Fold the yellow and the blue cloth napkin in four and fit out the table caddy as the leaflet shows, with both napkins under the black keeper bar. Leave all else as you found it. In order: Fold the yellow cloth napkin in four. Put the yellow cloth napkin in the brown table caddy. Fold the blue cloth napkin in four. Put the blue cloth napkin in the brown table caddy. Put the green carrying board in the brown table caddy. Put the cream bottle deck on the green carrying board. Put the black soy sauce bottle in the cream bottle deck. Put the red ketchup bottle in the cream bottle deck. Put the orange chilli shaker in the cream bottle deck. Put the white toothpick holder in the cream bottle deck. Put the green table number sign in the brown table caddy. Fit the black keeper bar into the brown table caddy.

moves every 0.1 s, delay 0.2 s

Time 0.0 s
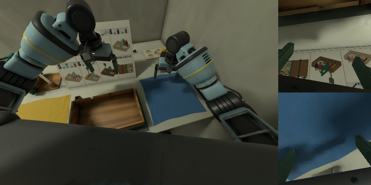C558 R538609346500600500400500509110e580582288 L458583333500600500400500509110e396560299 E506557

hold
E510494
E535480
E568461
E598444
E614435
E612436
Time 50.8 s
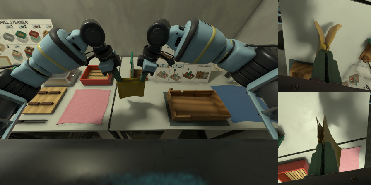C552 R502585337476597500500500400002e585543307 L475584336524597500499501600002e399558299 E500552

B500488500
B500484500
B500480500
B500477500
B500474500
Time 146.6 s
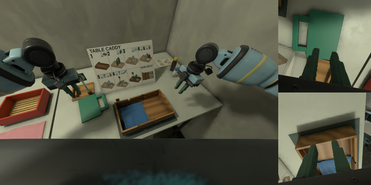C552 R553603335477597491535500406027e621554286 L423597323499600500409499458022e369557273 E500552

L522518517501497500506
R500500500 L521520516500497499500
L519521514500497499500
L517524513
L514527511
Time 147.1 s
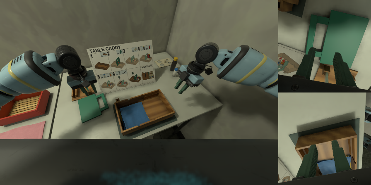C552 R553603335477597491535500406027e621554286 L436608333500600499412500452034e378563283 E500552

L510530509
L506530507
L504529504
L502526502e504508500
L501520501
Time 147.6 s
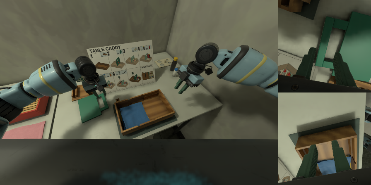C552 R553603335477597491535500406027e621554286 L441622337500600499412500452034e384570286 E500552

L501513501
L501506500
hold
L500500500
hold
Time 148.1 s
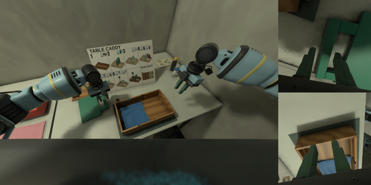C552 R553603335477597491535500406027e621554286 L442630338500600500412500452034e385572285 E500552

hold
L500501499
L499502499
L499504499
L499505499
L500506499
L500505499
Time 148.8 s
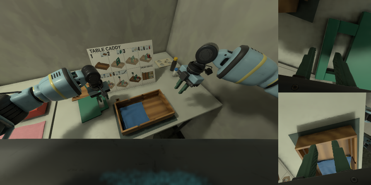C552 R553603335477597491535500406027e621554286 L441632337500600500412500452034e385572285 E500552

L500506498
L500506499
L500506500
L500505500
L500505500
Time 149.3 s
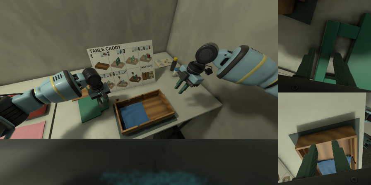C552 R553603335477597491535500406027e621554286 L441635337500600500412500452034e385574284 E500552

L500504500
L500503500
L500502500500499500500
hold
L500500500500500500500
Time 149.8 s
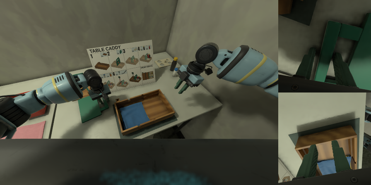C552 R553603335477597491535500406027e621554286 L441636337500600500413500452034e385575284 E500552

hold
hold
hold
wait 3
L499499500500500500466
hold
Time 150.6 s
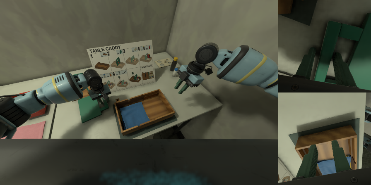C552 R553603335477597491535500406027e621554286 L441636337500600500413500451034e385575284 E500552

hold
hold
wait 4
L501497499501500498500
L502493498502500496500
L502489497504501494500
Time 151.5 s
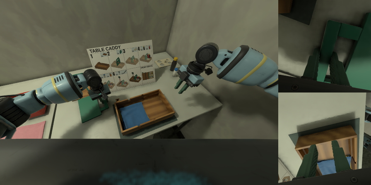C552 R553603335477597491535500406027e621554286 L441636337501600500413501451019e384574284 E500552

L501486497505501492500
L501485496504501491500
L502485496504501491500
L502486495505501491500
L501486495505501491500
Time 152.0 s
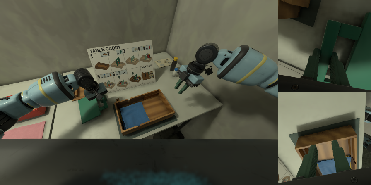C552 R553603335477597491535500406027e621554286 L442629335516598509413518454019e377573277 E500552

L501487495504501491500
L501486495504501490500
L502486495504501490500
L501486496505501491500
L501486496505501491500
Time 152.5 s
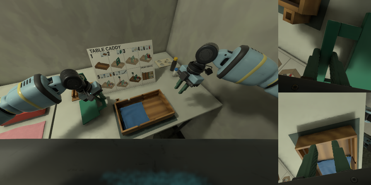C552 R553603335477597491535500406027e621554286 L443621332534593517418538458019e370570268 E500552

L500487495504501491500
L500488496504501491500
L500488496504501491500
L500487497505500491500
L499488497505501490500
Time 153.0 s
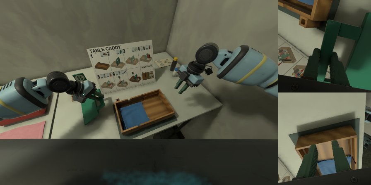C552 R553603335477597491535500406027e621554286 L443614330550583524425555463019e364568260 E500552

L499488497504501490500
L498489498504501491500
L498490498504501491500
L498491498504501491500
L498491499504501490500
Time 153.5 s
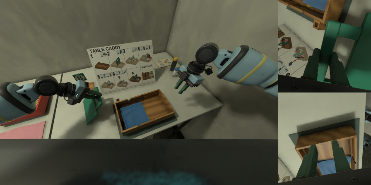C552 R553603335477597491535500406027e621554286 L443608329564571530436571470019e360565252 E500552

L498490499505501490500
L498490499504501491500
L497491499504501491500
L497492499504501490500
L497492499504501490500
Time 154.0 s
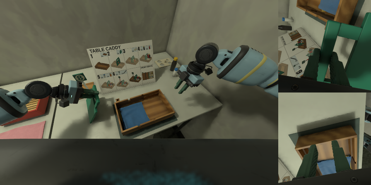C552 R553603335477597491535500406027e621554286 L441603328577554534451584478019e358563246 E500552

L497492499504501490500
L497493499504501491500
L497493499504500491500
L496492499504500490500
L496491499504501490500
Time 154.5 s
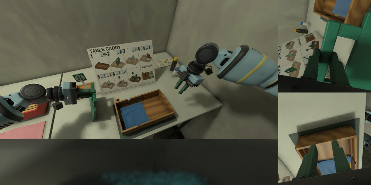C552 R553603335477597491535500406027e621554286 L440599328585538536466593484019e357563241 E500552

L496490499504501490500
L496491499504501490500
L496491499504501490500e502513493
L497490499504501490500e504517492
L497490498504501491500e505519492
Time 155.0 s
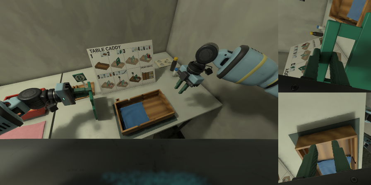C552 R553603335477597491535500406027e621554286 L438593327591516537485599493019e357567237 E500552

L496489498504501492500
L497492498503501492500e505516494
L498492499503501494500
L498496499501500496500e504512496
hold
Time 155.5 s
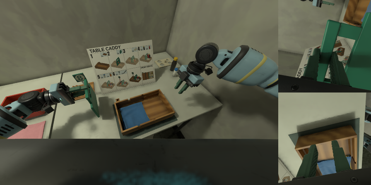C552 R553603335477597491535500406027e621554286 L436589326593502536498600499019e360576234 E500552

L500500500500500499500
hold
hold
L503495498
L506490497500501500500
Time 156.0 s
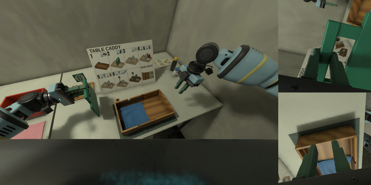C552 R553603335477597491535500406027e621554286 L436588326593500536500600499019e360578233 E500552

L508484496500502500500e501500500
L511481494500503500500e502503500
L513482494e502504500
L515486494501502500500e503507501
L519489495e505510503
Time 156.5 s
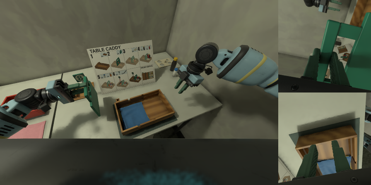C552 R553603335477597491535500406027e621554286 L441581324594501534500600499019e361578234 E500552

L522493496e507513504
L524496495e507514504
L524497495
L525497495
L525497495
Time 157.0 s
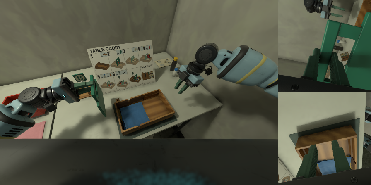C552 R553603335477597491535500406027e621554286 L454577321595500532500600500019e364584236 E500552

L525499496
L525499497
L525498497
L524498497
L524499496
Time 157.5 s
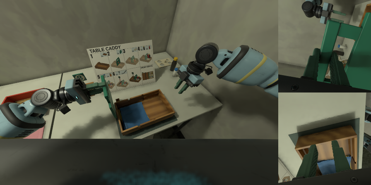C552 R553603335477597491535500406027e621554286 L466576319595500532500600500019e366586242 E500552

L524499496
L525500497
L525500500
L525500501
L525500501
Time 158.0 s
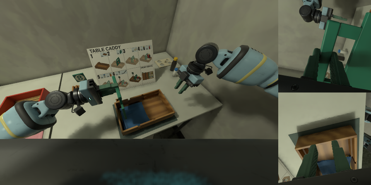C552 R553603335477597491535500406027e621554286 L481576318595500532500600500019e369586252 E500552

L525500501
L524501501
L520501500499500501500
L516500499
L514499499500500500500e510507508
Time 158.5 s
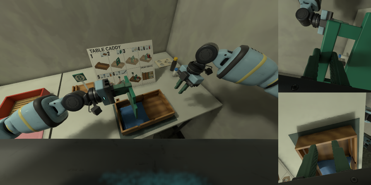C552 R553603335477597491535500406027e621554286 L493577319595501532499600500019e372580266 E500552

L516501500
L520501500
L523501501
L524501503
L524502503
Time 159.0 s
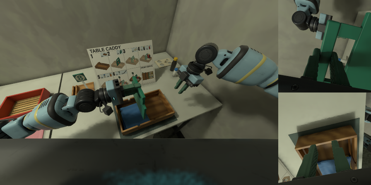C552 R553603335477597491535500406027e621554286 L503577319595501532499600500019e382591269 E500552

L522504502
L518505502
L512505501
L507503501
hold
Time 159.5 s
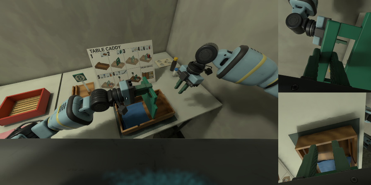C552 R553603335477597491535500406027e621554286 L514580320595501532499600500019e394600271 E500552

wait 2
L500500500
hold
L500501501
L499502501
L499503501499500500500
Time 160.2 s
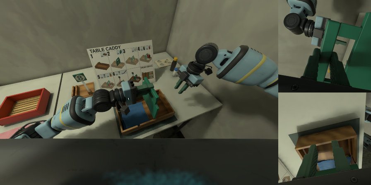C552 R553603335477597491535500406027e621554286 L514580321595501532499600500019e395601272 E500552

L500503501
L500503501
L500503500
L500504500
L500504500
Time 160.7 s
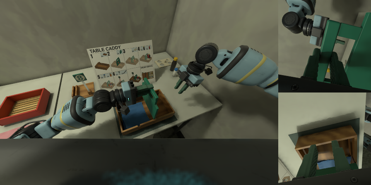C552 R553603335477597491535500406027e621554286 L514582321595501532499600499019e394600272 E500552

L500504500
L500504500
L500504500
L499503500
L499503500
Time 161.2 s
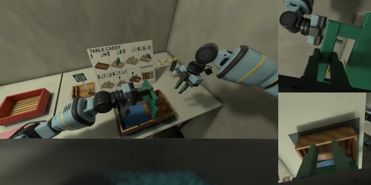C552 R553603335477597491535500406027e621554286 L514584321595501532499600499019e394600271 E500552

L500504500
L500504499
hold
L500501500
hold
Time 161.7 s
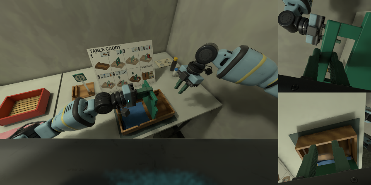C552 R553603335477597491535500406027e621554286 L514586321595501532500600499019e394601271 E500552

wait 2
L500501500
L500503499
L500505500
L499506500
L499506500
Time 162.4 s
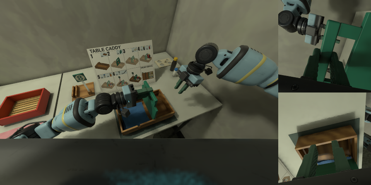C552 R553603335477597491535500406027e621554286 L514587321595501532499600499019e394601271 E500552

L500506500
L500505500
L500505500
L500505500
L500505500
